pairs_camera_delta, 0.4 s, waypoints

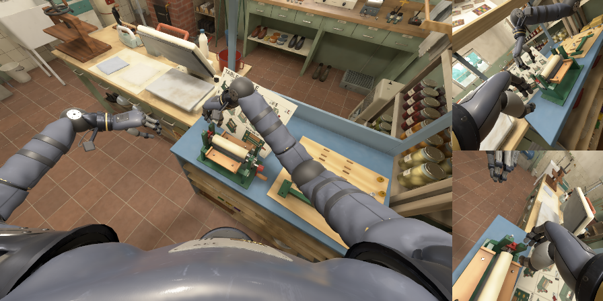R -50 -116 658, 0 50 86, -82 -50 29, 32, tips 15 23 125, 21 70 125, 4 70 126, -12 71 122, -28 73 110. L -275 -64 622, 41 34 85, -84 50 20, 20, tips 15 -30 125, 24 -64 126, 7 -64 126, -10 -40 66, -22 -39 59. Base. Camera 747, 0 -52 -85

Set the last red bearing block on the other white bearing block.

R: position x=+156 y=+39 z=-32 rotation rx=+0.0 ry=+5.6 rz=+10.1 thumb thumb_x=+0 thumb_y=-1 thumb_z=+0 index index_x=+0 index_y=+0 index_z=+0 middle middle_x=+0 middle_y=-1 middle_z=+0 ring ring_x=+0 ring_y=+0 ring_z=+0 little little_x=+0 little_y=+0 little_z=+0 | L: position x=+1 y=+0 z=-1 rotation rx=+0.0 ry=-0.1 rz=+0.0 grip=+1 thumb thumb_x=+0 thumb_y=+1 thumb_z=+0 index index_x=+0 index_y=+0 index_z=+0 middle middle_x=+0 middle_y=+0 middle_z=+0 ring ring_x=+0 ring_y=+0 ring_z=-1 little little_x=+0 little_y=+0 little_z=+0 | base forward=+0 left=+0 turn_left=+0.0
